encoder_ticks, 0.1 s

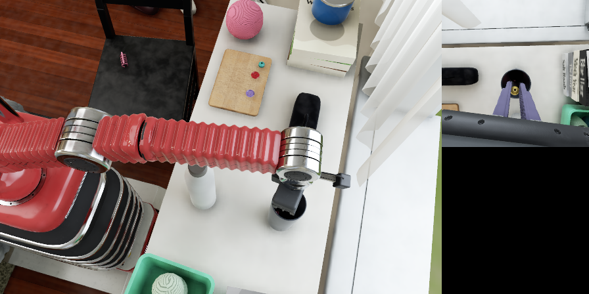R joints -6 54 30 0 90 -164, 785 83 212, 10 2 -99, -17 -99 -3, 18. Camera 699 -192 1113, -11 37 -92, 96 26 -1
1979,2659,2392,2052,3072,180,18

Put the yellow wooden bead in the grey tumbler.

1980,2659,2411,2053,3059,179,16
